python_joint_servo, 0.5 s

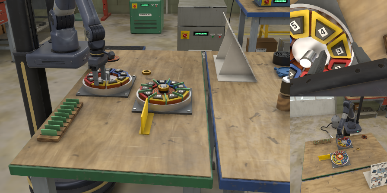R joints 47 43 102 0 35 -37, 327 -291 67, 0 -1 -100, -18 -98 1, 65. Torso joints 590. Base. Camera 743 -1641 641, -14 89 -43, 99 14 -3
arm.servo_j([0.828, 0.744, 1.786, -0.006, 0.606, -0.645])
arm.gripper.move(0.065)
torso.move(0.590)
base.move(0.000, 0.000, 0.000)

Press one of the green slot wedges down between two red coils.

arm.servo_j([0.829, 0.648, 1.779, -0.005, 0.709, -0.647])
